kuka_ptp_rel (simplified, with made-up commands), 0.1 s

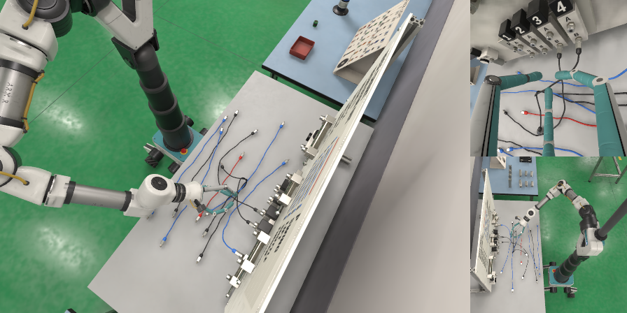R joints 53 67 -95 94 -46 7 -82, 585 -223 162, 56 52 -64, -31 -59 -75, 27, tips 0 -20 199, 18 10 200, -17 10 199. Torso joints 527. Base. Camera 709 -396 1038, -22 33 -92, 81 59 2

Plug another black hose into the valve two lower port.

PTP_REL {A1 -0.39, A2 -0.01, A3 1.00, A4 -0.24, A5 -0.51, A6 2.63, A7 -2.55}
GRIP(26.9)
